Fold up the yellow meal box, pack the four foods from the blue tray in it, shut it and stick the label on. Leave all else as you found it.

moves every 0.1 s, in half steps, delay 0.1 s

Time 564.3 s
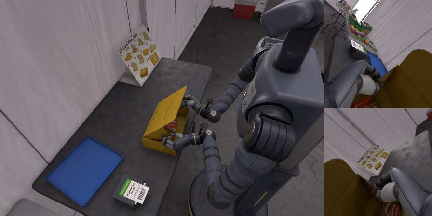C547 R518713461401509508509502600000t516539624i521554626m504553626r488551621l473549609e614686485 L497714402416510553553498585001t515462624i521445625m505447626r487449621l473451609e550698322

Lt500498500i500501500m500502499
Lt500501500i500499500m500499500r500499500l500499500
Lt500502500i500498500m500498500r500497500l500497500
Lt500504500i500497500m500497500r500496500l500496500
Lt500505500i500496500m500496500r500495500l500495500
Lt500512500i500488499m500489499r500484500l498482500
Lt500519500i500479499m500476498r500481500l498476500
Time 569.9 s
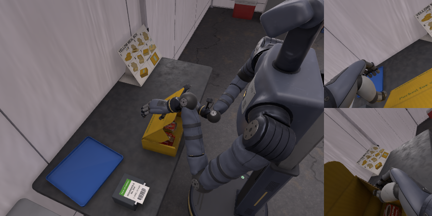C547 R518713461401508508508502600000t515538625i521553626m504553626r488552621l473549609e614686485 L489681414472595510591530472056t515489624i521418625m504418625r487417621l473415609e535693342

L560468557e493482572
L552476543e482480544
L538484530e475480525
L520492516e483488513
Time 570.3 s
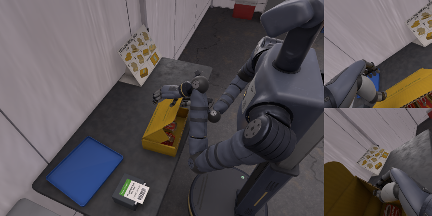C547 R518713461401508508508503600000t515538625i521553626m504553626r487553621l473549609e614686485 L500675425472596508591529470056t515489624i521418625m504418625r487417621l473415609e533690353

hold
hold
hold
hold
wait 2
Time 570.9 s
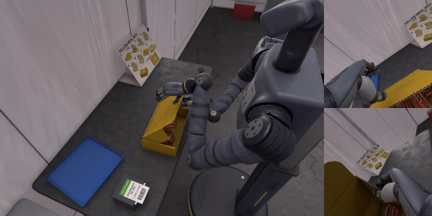C547 R518713461401508508508502600000t515538625i521553626m504553626r487553621l473549609e614686485 L502674427472596509591529470056t515489624i521418625m504418625r487417621l473415609e531688355

L498502500
hold
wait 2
L507512496e493500487
L513522495
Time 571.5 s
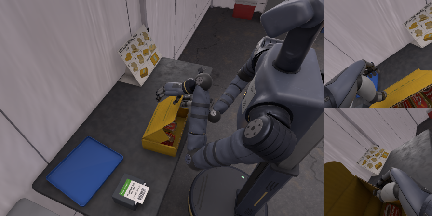C547 R518713461401508508508502600000t515538625i521553626m504553626r487553621l473549609e614686485 L502674427472596509591529470056t515489624i521418625m504418625r487417621l473415609e531688355

L513520495
Rm501495497 L513516495e522516490
L513516495e531518490
L513518495e531518490
